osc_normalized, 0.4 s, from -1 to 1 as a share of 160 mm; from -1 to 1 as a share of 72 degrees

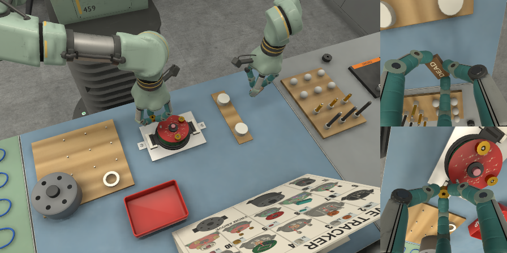R 454 22 83, 0 0 -100, 100 -3 0, 13, tips 0 -15 146, 13 8 145, -12 7 145. L 454 357 80, 0 0 -100, -94 -35 -1, 26, tips 0 7 146, 26 -12 148, -26 -11 148. Base. Camera 845 -93 721, -44 27 -86, 40 91 8

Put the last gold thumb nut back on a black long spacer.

[0.086, 0.075, -0.001, 0.002, 0.003, 0.296, 1.00, 0.000, 0.000, 0.000, 0.000, 0.000, 0.000, 0.000, 0.000, 0.000, 0.000, 0.002, -0.001, 0.000, 0.000, 0.000, 0.84, 0.000, 0.000, 0.000, 0.000, 0.000, 0.000, 0.000, 0.000, 0.000, 0.000, 0.000, 0.000]
